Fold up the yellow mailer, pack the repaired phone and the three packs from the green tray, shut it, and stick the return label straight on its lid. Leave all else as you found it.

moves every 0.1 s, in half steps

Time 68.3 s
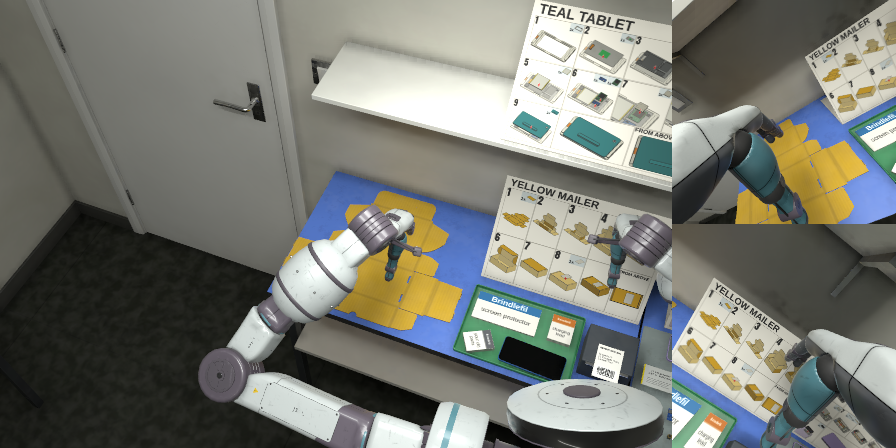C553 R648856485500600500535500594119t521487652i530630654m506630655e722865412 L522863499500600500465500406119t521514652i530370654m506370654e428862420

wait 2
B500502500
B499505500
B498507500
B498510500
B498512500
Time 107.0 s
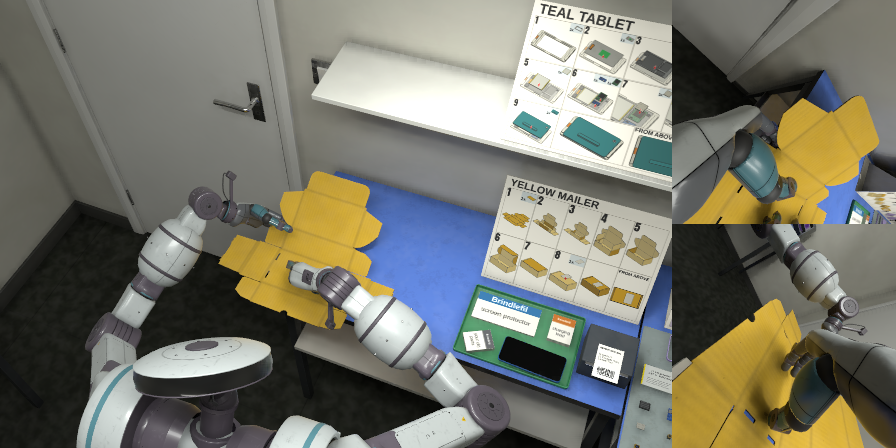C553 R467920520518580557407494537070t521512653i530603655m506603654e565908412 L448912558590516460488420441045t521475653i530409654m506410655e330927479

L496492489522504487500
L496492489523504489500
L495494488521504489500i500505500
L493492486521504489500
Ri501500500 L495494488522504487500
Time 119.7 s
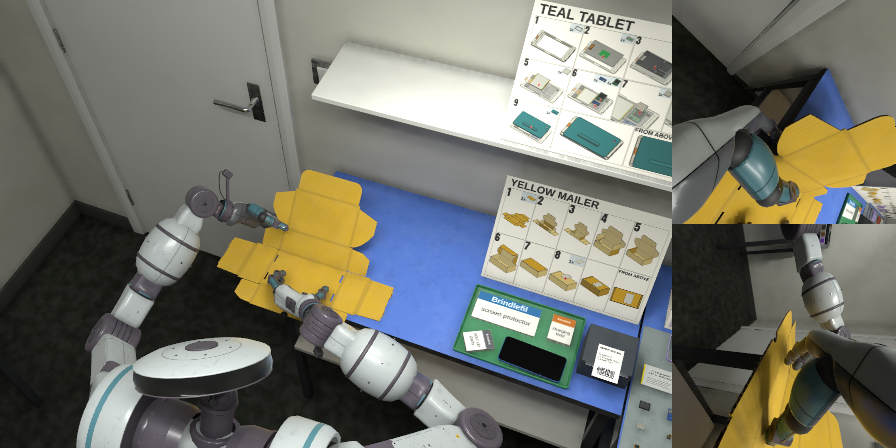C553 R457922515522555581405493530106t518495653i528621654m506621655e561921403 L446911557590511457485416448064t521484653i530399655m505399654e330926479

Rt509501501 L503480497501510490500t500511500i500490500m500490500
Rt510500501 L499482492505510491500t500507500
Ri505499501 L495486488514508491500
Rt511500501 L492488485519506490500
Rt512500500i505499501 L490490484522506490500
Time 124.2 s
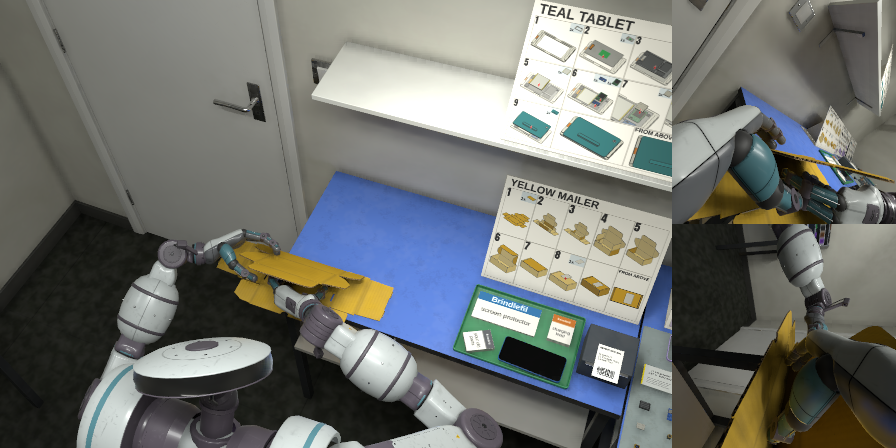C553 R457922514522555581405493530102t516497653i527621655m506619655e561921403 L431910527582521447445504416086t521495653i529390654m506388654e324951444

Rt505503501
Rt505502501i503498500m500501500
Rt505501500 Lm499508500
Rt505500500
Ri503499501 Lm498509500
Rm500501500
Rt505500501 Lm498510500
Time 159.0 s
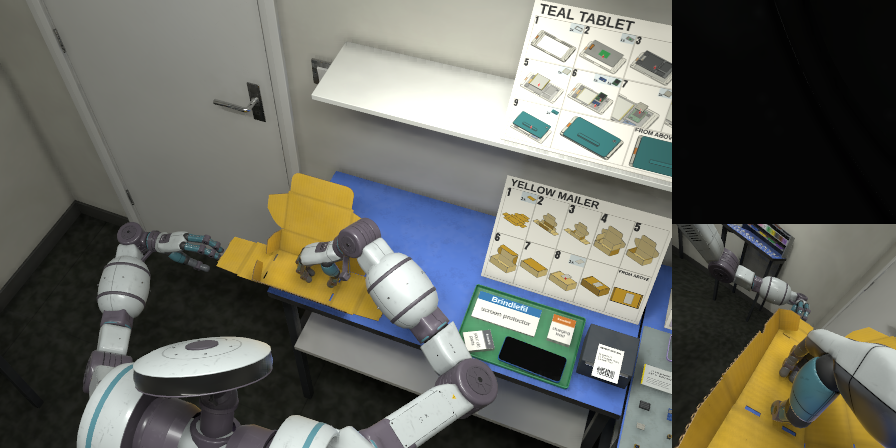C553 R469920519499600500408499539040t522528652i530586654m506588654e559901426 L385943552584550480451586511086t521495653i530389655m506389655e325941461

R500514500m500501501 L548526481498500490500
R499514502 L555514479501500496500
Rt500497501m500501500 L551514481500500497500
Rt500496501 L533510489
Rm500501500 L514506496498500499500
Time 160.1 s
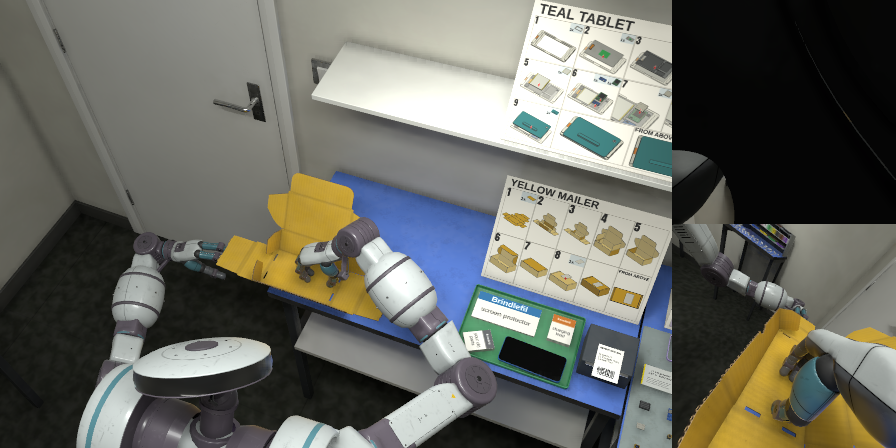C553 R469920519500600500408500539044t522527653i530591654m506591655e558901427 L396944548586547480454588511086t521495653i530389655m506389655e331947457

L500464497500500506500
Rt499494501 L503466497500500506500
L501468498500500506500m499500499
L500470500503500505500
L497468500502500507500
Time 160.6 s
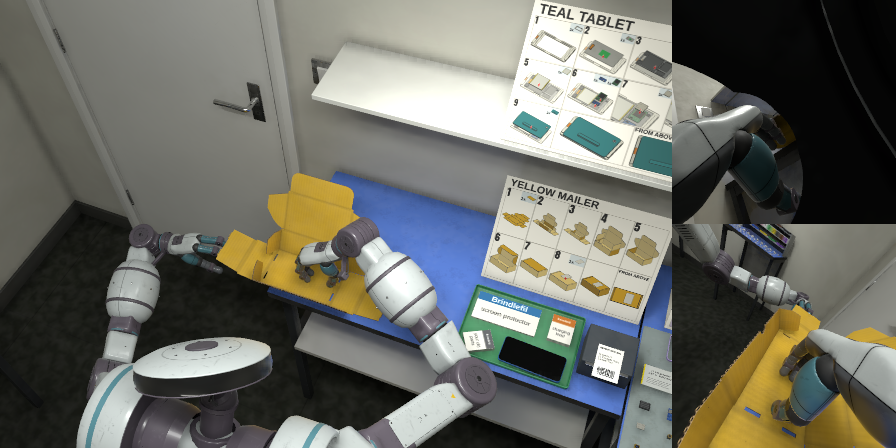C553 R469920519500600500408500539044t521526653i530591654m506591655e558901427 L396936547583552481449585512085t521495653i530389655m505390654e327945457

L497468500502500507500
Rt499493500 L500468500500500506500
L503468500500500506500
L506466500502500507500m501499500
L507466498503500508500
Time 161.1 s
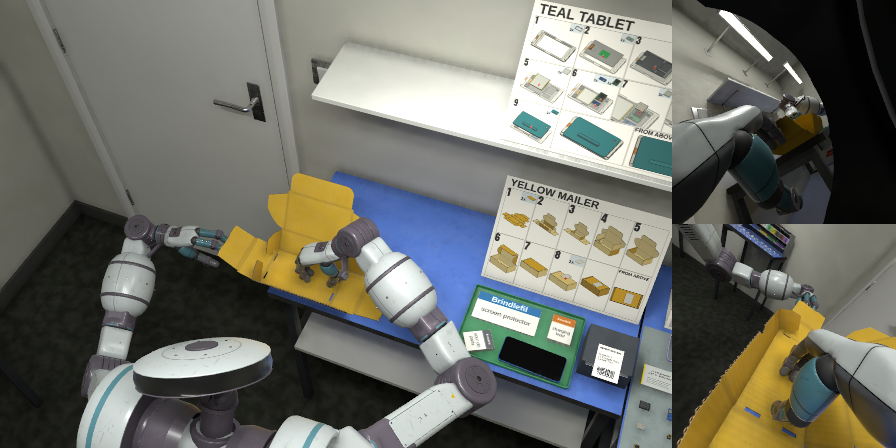C553 R469920519499600500408500539045t521526653i530591654m506591655e558901427 L396928547580557482444582513085t521495653i530389655m505390654e324943458

R503514500 L508466497502500510500
L508466497502500510500
L507466498502500510500
Rt499493501 L508468497502500510500m500498501e482482508
L512468495502500510500
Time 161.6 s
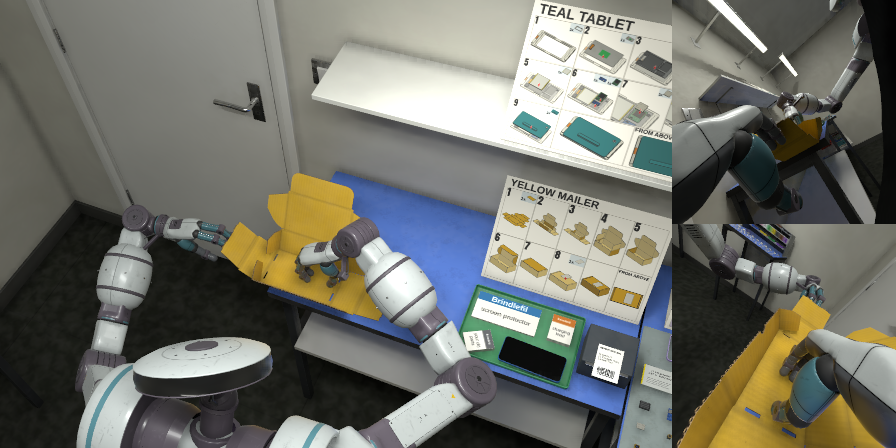C553 R469920519499600500408499539045t521525653i530591654m506591655e558901427 L397920546574565483437576514085t521495653i530389655m506390654e320939461

L517470493502500510500
L519472493503500508500
Rt500493502 L519472493503500508500
L519472493503500508500
L519472493501500508500
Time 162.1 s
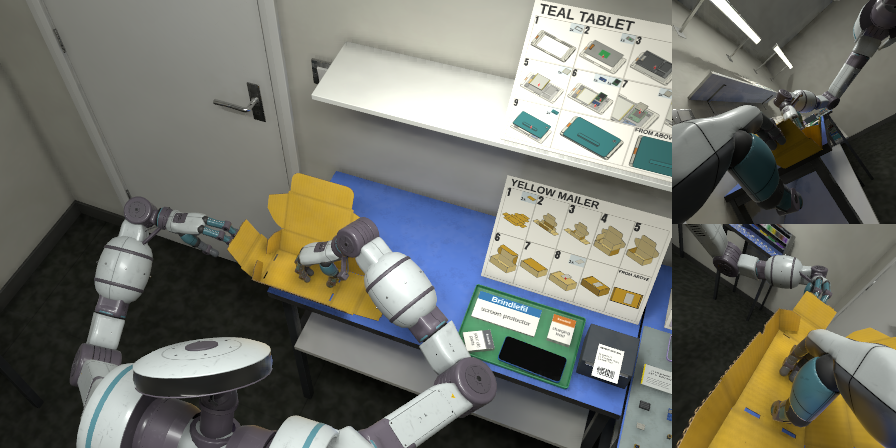C553 R469920519499600500408500539045t521526654i530591654m506591655e558901427 L401912544569571484431571516086t521495653i530389655m506389655e318935463

L521478492501500508500m500500499
L522480493502500510500
Rt500493500 L525480493502500510500m499500499
L528478493502500510500
L528480490502500510500
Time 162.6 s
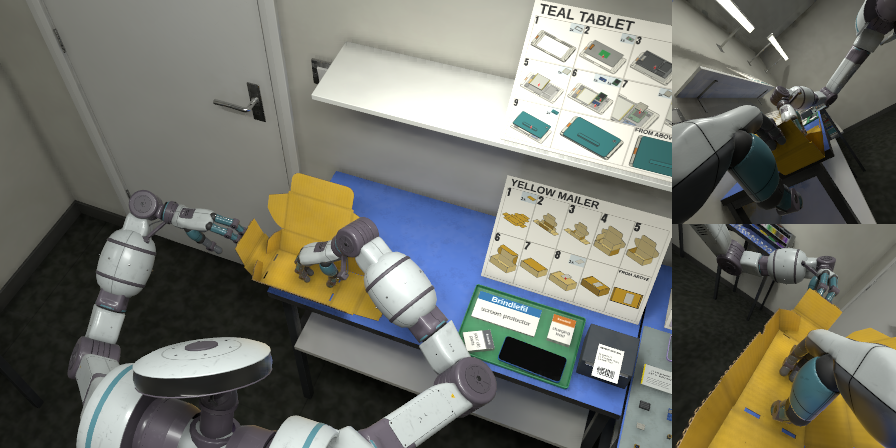C553 R469920519500600500408500539045t521525653i530591654m506591655e558901427 L407907542562577485425564517085t521495653i530389655m505390654e318932467

L528480490503500508500m500499500
L528484490503500508500
L529488488502500510500
L529490488502500510500
L532490488502500510500
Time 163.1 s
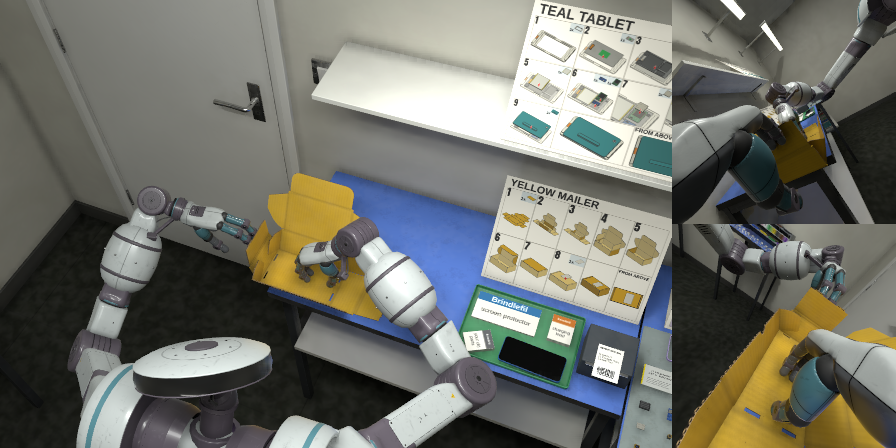C553 R469920519500600500408500539045t521525653i530591654m506591655e558901427 L413903539556582487420557518085t521495653i529390655m505389654e318929470

L533490489502500510500i501499499
Rt500493501 L533492489502500510500
L531498492503500508500
L529502491503500508500
L528502493502500510500i500498500
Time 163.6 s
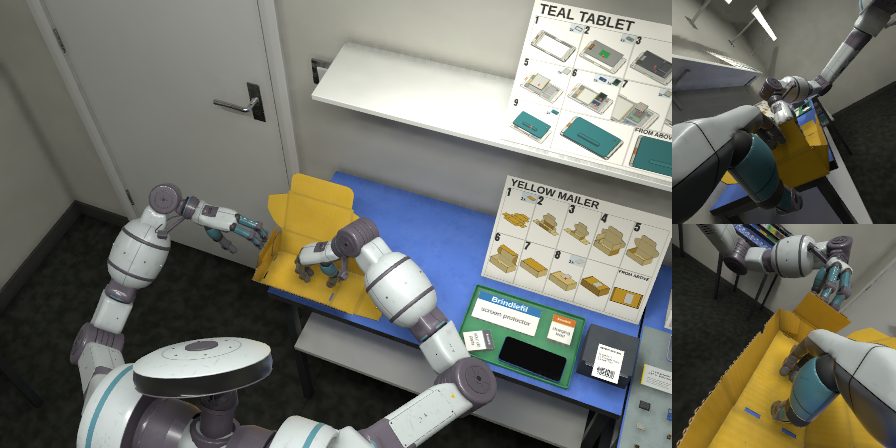C553 R469920519500600500408500539045t521525653i530591654m506591655e558901427 L420902536549587489416550520085t521495653i530390654m505389654e320927473

L529502491502498510500
L529502491502498510500
L524502491502500507500
Li499498500
hold
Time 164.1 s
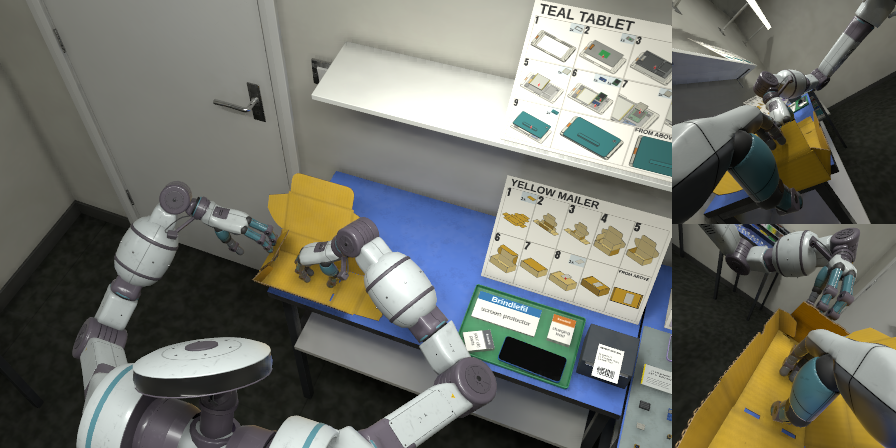C553 R469920519500600500408500539046t521525653i530591654m506591655e558901427 L425902534543590490412544520085t521495653i530391654m505389654e322925476

Rt500493500 Li499497501
hold
Rt500494500 L504502501t500498500i500502500m500502500
L510502498499500502500t500495500i500506500m500505501
L517500496500502503500t500491500i501509499m500509500
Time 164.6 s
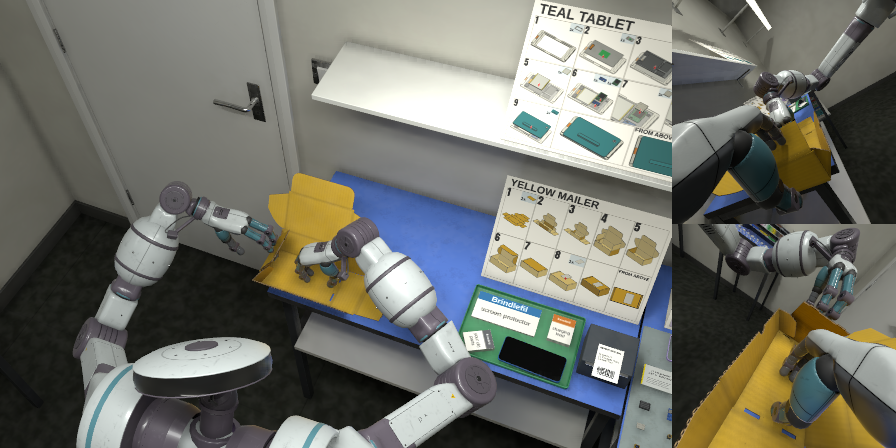C553 R469920519499600500408499539046t521524653i530591654m506591655e558901427 L426902534543590490413544520082t521494653i529392655m505391654e322925476

Rt500495501 L518498497t500489500i501510500m500511500
L518498497502502504500t500489500i501511500m500511500
L518500497t500491500i500505500m500505500
Rt500495501 L518500497500502503500t500498500i500504500m500505500
L520500499500504503500t500498500
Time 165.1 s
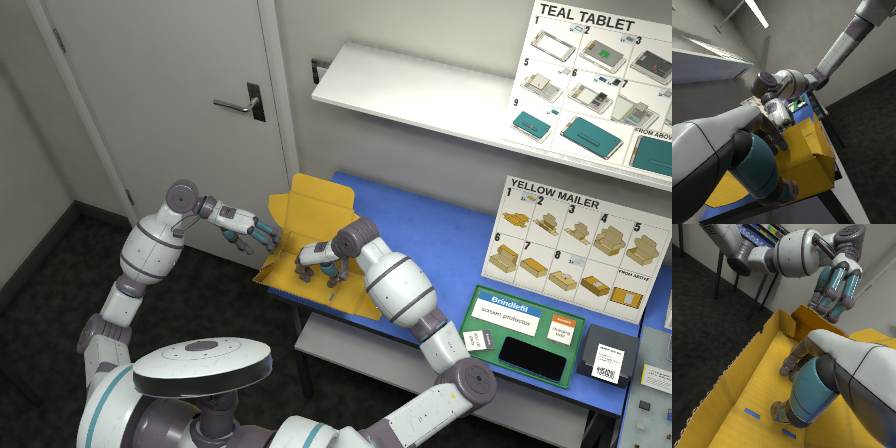C553 R469920519500600500408500539046t521524653i530591654m506591655e558901427 L430901533541591490412542522055t521480653i530407654m505403654e325924478

L520500499502504504500t500501500i500501500m500501500
Rt500496501 L520504499502504507500t500494500i500502500m500502500
L517508499503504508500t500498500i500496501m500501500
L514510499502504510500
L514512499502504510500i500493501
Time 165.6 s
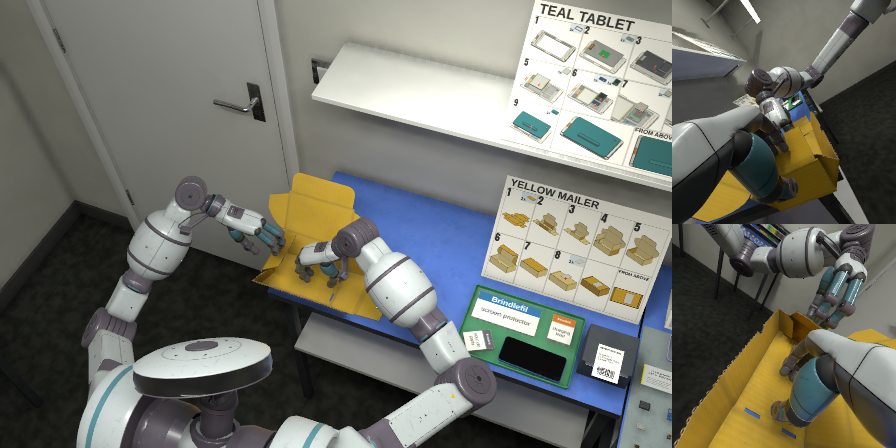C553 R469920519500600500408500539046t521525653i530591654m506591655e558901427 L433901532535593490411537526049t521478653i530410654m506406654e328922482

Rt500496501 L513512501502504510500i500493500
L511514499503504508500i500494500
L510516498502504507500i500495500
L508514499502504507500
L507510501
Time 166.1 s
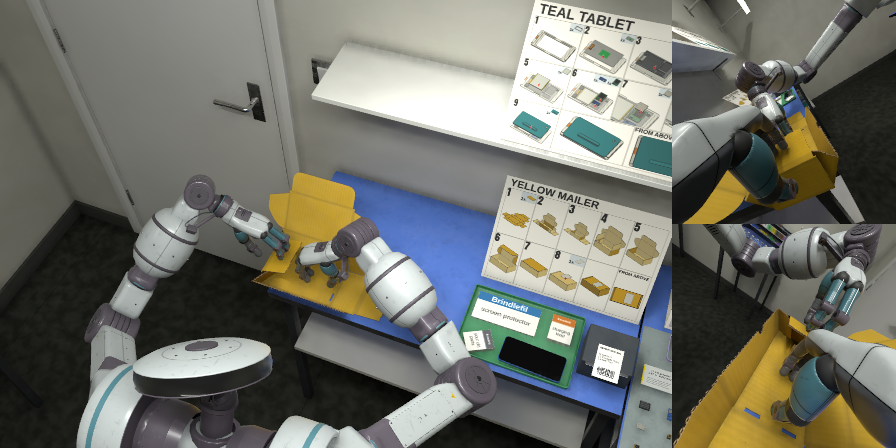C553 R469920519500600500408500539045t521525654i530591654m506591655e558901427 L435904532529595490409530530053t521478653i530404654m506406654e331921484

L504506501i500499500
Lm500499501
Li500501501
Li500502501m500498501
L500502503500502497500i500503500
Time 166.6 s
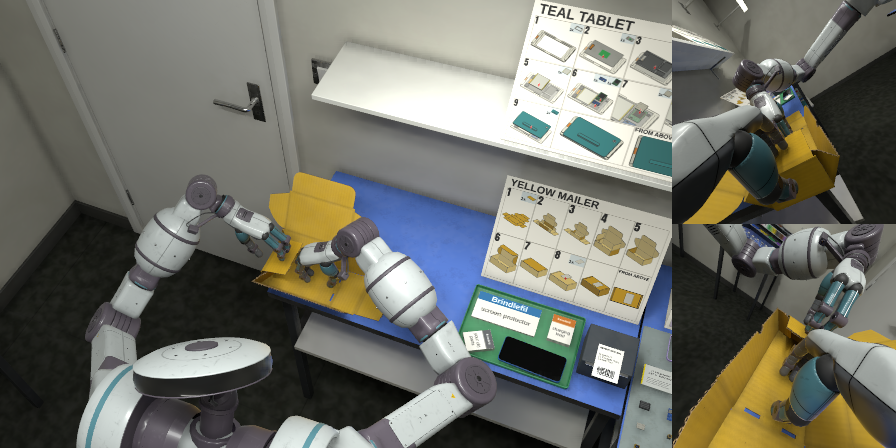C553 R469920519500600500408500539045t521525654i530591654m506591655e558901427 L436905531528596491409530530053t521478653i530403655m506407654e331920484

Rt500496500 L496502505498502493500
L493500505497500492500i500503499m501498500
L493498505495498490500
L492496506496500489500i500502500
L489498506496500489500m500501500
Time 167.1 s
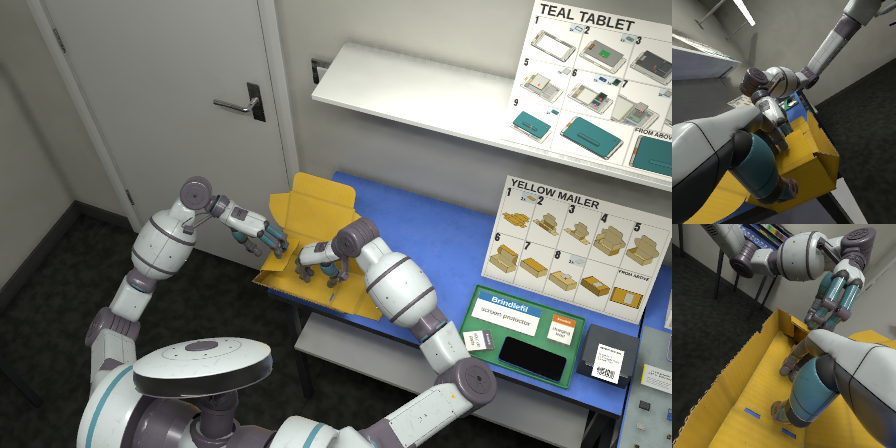C553 R469920519500600500408500539046t521525653i530591654m506591655e558901427 L434903532536592488413538530053t521478653i530406655m506404655e330923482

L489500506495500490500
L488502508497500492500
L489502506497500492500
L489502506497500492500e491504489
L492502506497500492500
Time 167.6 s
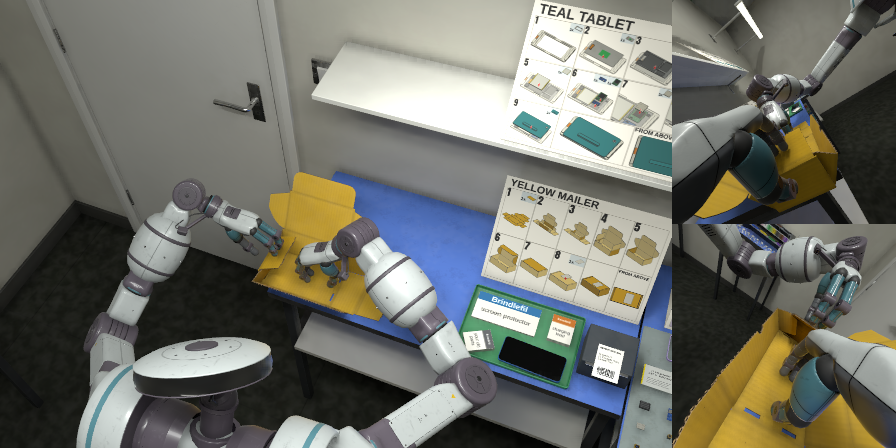C553 R469920519500600500408500539046t521525653i530591654m506591655e558901427 L432903533544589485416546529052t521478653i530406655m506406655e329925479

L496502505
Rt500497501
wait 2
L497504503500500500500
L495506506500502497500
L492506509498502496500i500500499
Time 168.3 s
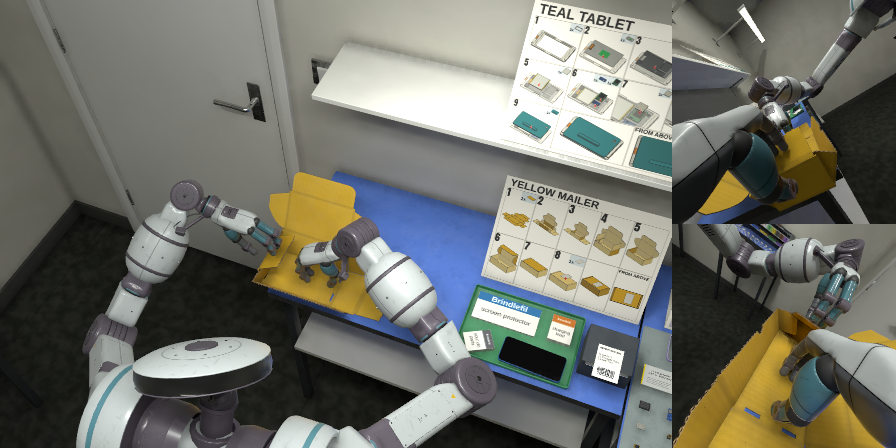C553 R469920519500600500408500539045t521525653i530591654m506591655e558901427 L431903534546588485417548529052t521478653i530407655m506406655e328926478

L492506509498502496500
hold
Li500499500
hold
Li500499501
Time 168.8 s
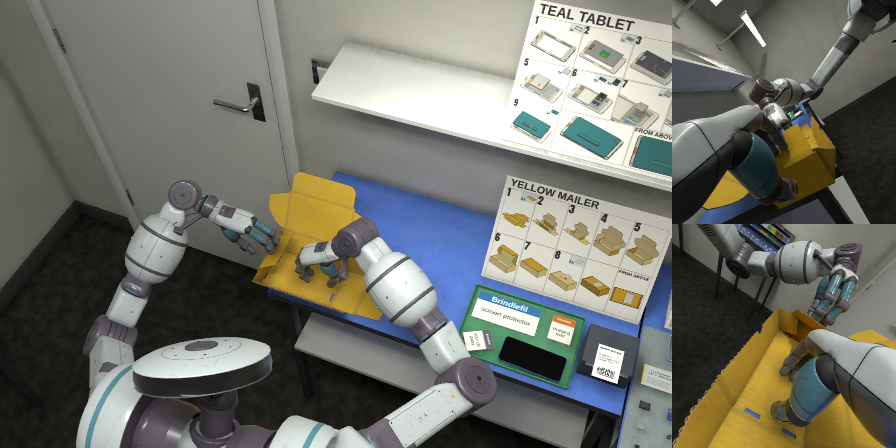C553 R469920519500600500408500539045t521525653i530591654m506591655e558901427 L430904534547587484418550529052t521478653i530406654m506406655e328926478

hold
L503502503498500499500
L506504500495500493500
L508504497496498489500
L510504495495498488500
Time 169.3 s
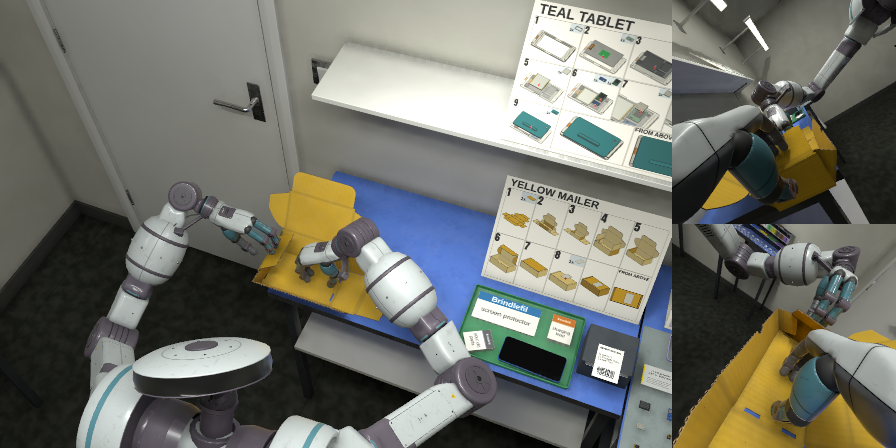C553 R469920519500600500408500539045t521525653i530591654m506591655e558901427 L431904534551584482420554528052t521478653i530406655m506406655e329928477

L510504495495498488500
L510504495495498488500
L508504497498500490500
Rt500497500 L504504498
L502502501498500499500
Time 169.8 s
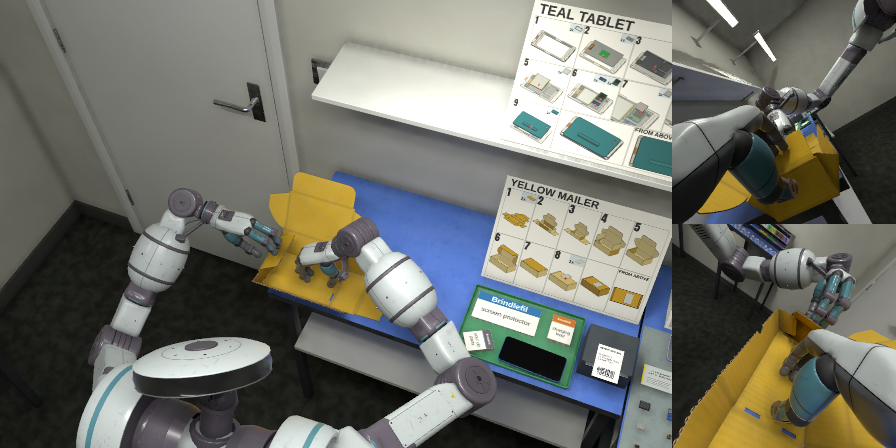C553 R469920519500600500408500539045t521525653i530591654m506591655e558901427 L433904533558579480425561526052t521478653i530406655m506406655e331932474

Li500499500
L502502501
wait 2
Rt500498500
L504502501
hold
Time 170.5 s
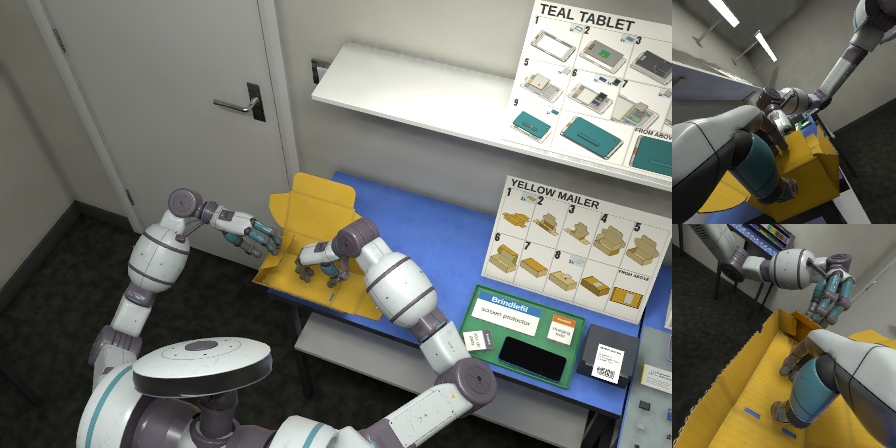C553 R469920519499600500408499539046t521525653i530591654m506591655e558901427 L433904533558579480425562525052t521478653i530406655m506406655e331932474

hold
hold
Rt501499501 L496500505
Ri500499501 L491498508501500498500i501499501
L484496510
L484496510498500499500
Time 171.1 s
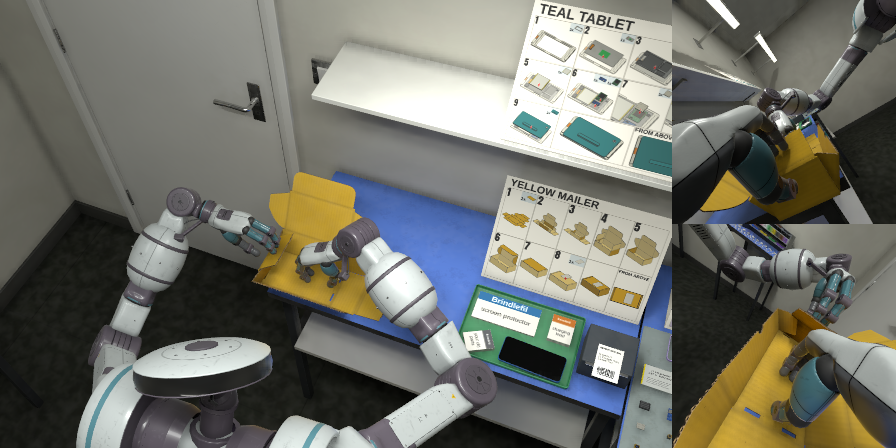C553 R469920519499600500408499539045t522525653i530591655m506591655e558901427 L431903534559578480426562526053t521478653i530405655m506406655e330932474

L484496510
L482496511498500499500i500500499
Rt500499501i500500499 L482496511
L484496510i499501499
L483494507498500499500
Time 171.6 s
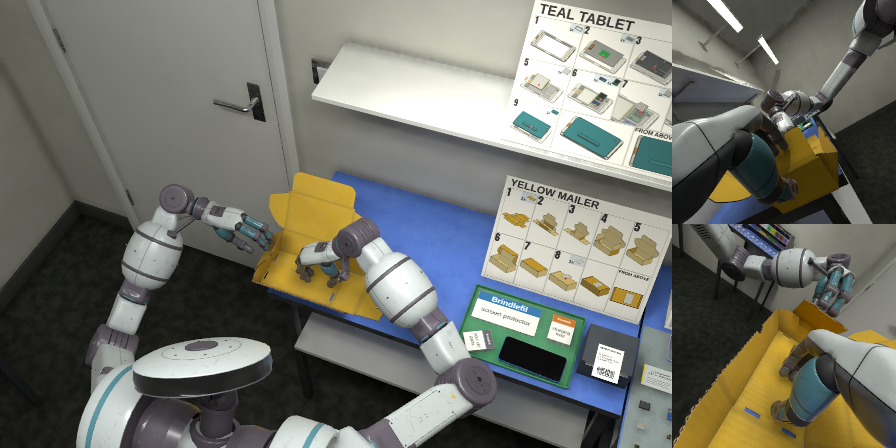C553 R469920519499600500408499539045t521525653i530590654m506591655e558901426 L427901536560578480427563525052t521478653i530405654m506406655e329931474

Ri500501500 L483494507
Rt500499500 L485496508
L486498509501502498500
L492498506
L497500503
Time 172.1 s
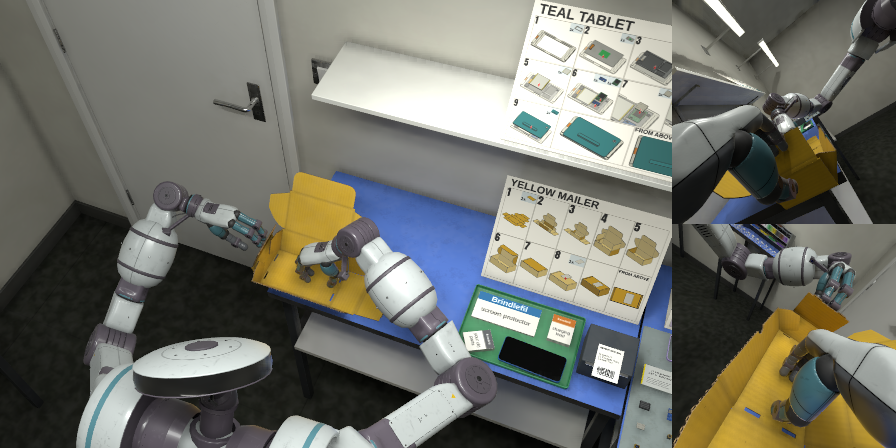C553 R469920519500600500408500539045t521526653i530591654m506591655e558901427 L423900537561577479428564525052t521478653i530406654m506406655e328930474

Rt500498500
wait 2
R502500501
R502488501
R502472501
R505464497503502503500t500501500 Li500500501
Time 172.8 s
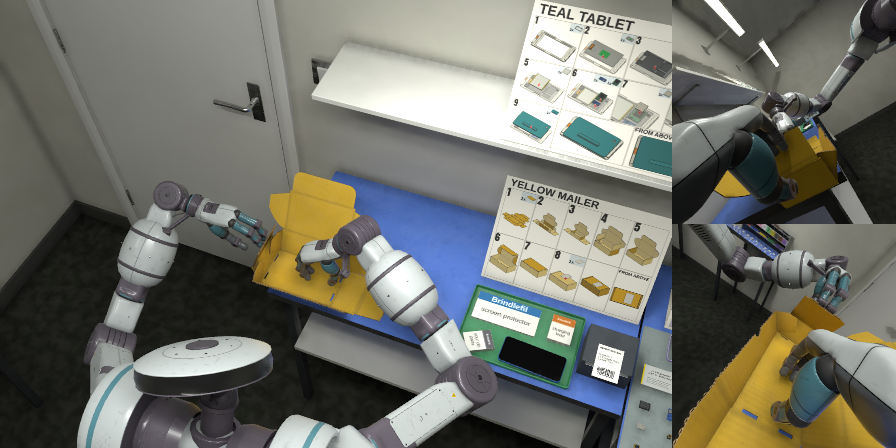C553 R469917519499600500408499539046t521524653i530591654m506591655e558900427 L423900537561577479428564525052t521478653i530406654m506406655e328930474

R526472488504510511500
R551484478503518518500
R566492473504524522500
R568490472506526524500e551516406 Li500500499
R565492472506526524500
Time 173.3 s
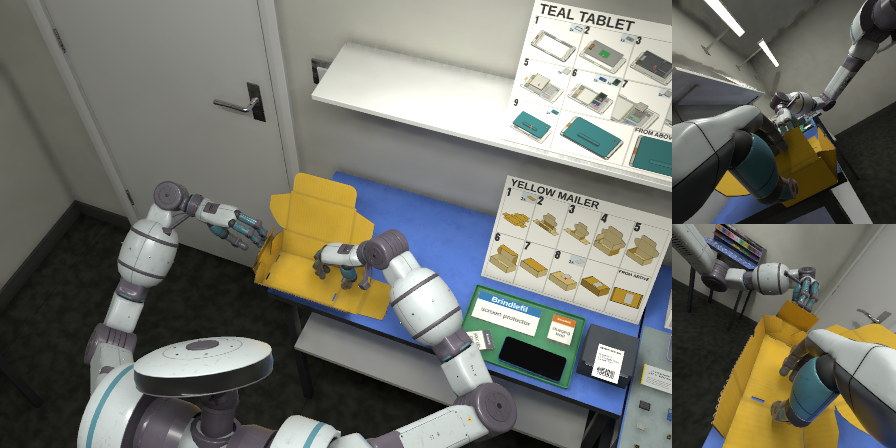C553 R482913514483598506417483554045t521525653i530591654m506591655e567903412 L423900537561577479428564525052t521478653i530406655m506406655e328930474

R566490473504524525500
R565494472504524525500
R560496471503526524500
R543500479499526523500
R525502490491524522500
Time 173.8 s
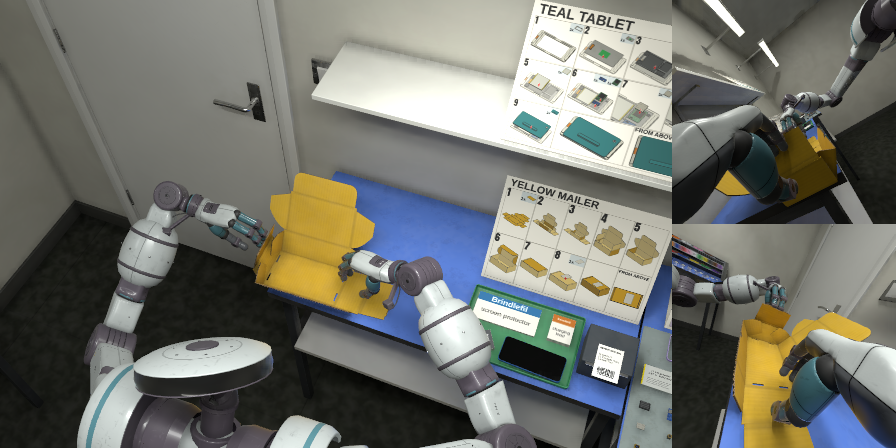C553 R494911508466593513436467569045t521525653i530591654m506591655e576906389 L423900537561577479428564525052t521478653i530406654m506406655e328930474

R513506498487524523500
R513506501487524523500
R513508498487524523500e508504467
R511506496487526523500
R511506496486526522500 L500500500
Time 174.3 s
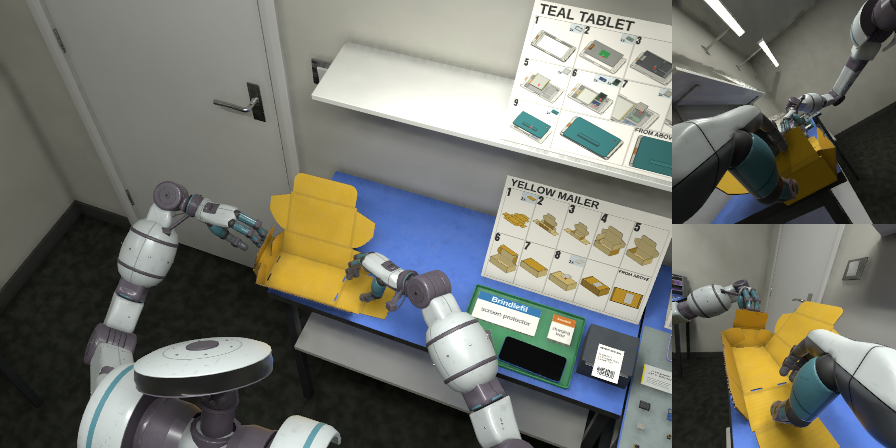C553 R497912507450586512460465585045t521525653i530591654m506591655e577908380 L423900537561577479428564525052t521478653i530406654m506406655e328930474

R508506497489524522500
R508506497489524522500
R508508497487524523500
R510508498487526523500
R511510496487526523500
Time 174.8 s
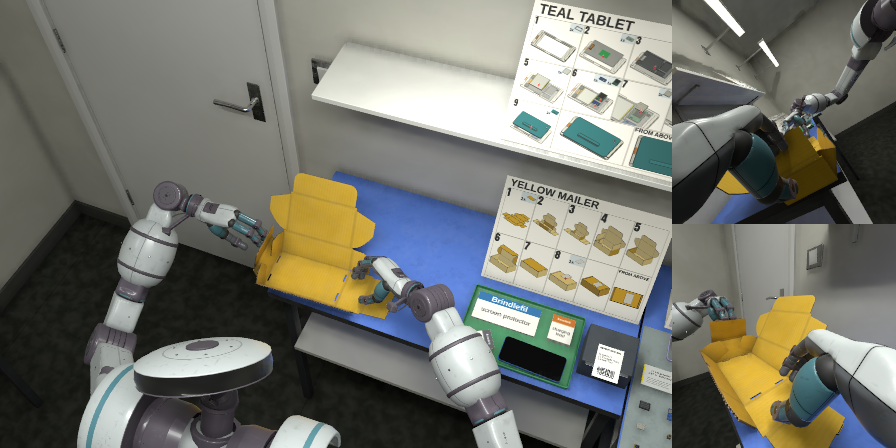C553 R499913507437576515486470594045t521525653i530591654m506591655e578909373 L423900537561577479428564525052t521478653i530406654m506406655e328930474

R510510495487526521500
R510508495489524522500
R510508495489524522500
R510508495487524523500
R508508494486524522500
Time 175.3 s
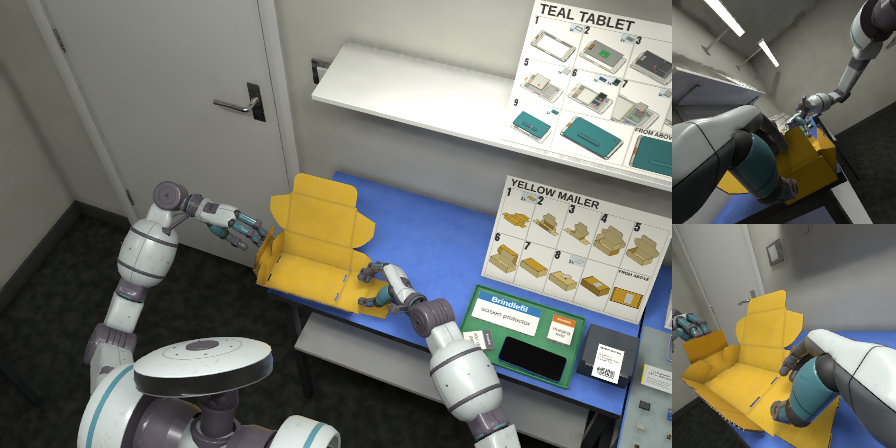C553 R501915506427565521511481597045t521525653i530591654m506591655e579910365 L423900537561577479428564525052t521478653i530406654m506406655e328930474

R508508494486526522500
R508506497489526522500
R507506495489524522500
R507508495487524523500e493510478
R507506495487524521500
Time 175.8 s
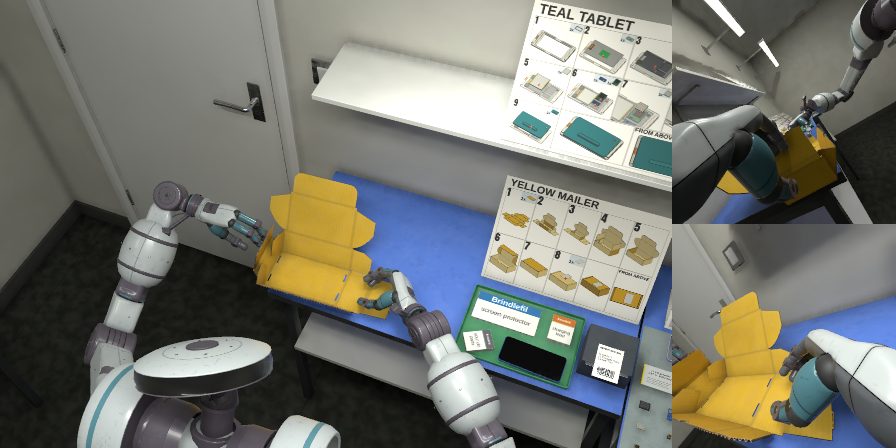C553 R502916505421552531534496594045t521525653i530591654m506591655e578912358 L423900537561577479428564525052t521478653i530406654m506406655e328930474

R504504495491516513500
R501502498
hold
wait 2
R500500500
Rt500492501i500511500m500505500
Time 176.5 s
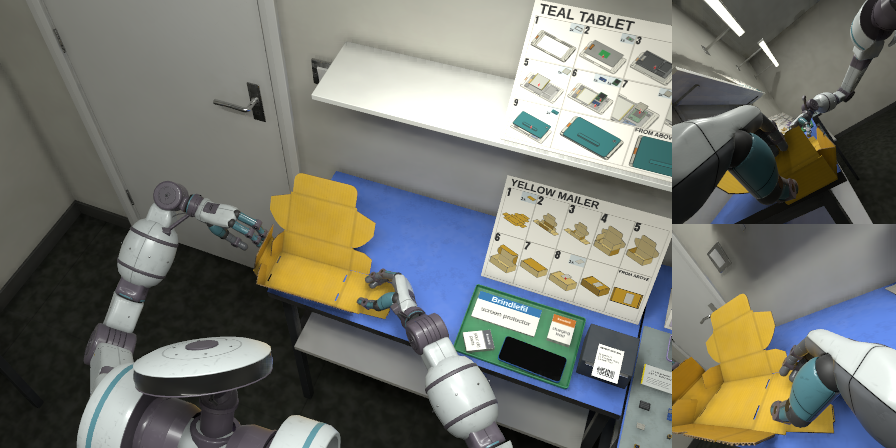C553 R503916505420550534539500592045t521525653i530591654m506591655e577913357 L423900537561577479428564525052t521478653i530406654m506406655e328930474

Rt499472500i500532496m500524498
Rt499447491i500553486m500546491
Rt499445482i500551481m500553484
Rt500459480i500539479m500543481
Rt499478483i500520487
